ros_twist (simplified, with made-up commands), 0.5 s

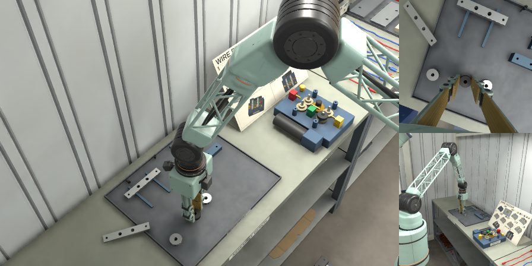R 697 399 817, 0 1 -100, 26 -97 -1, 38. Base. Camera 122 929 2099, 46 -46 -76, -73 -69 -3

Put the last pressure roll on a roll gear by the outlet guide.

twist: {linear: {x: 0.001, y: -0.105, z: 0.074}, angular: {x: 0.00, y: 0.00, z: -0.18}}
gripper: {position: 0.000}
cmd_vel: {linear: {x: 0.000, y: 0.000}, angular: {z: 0.000}}
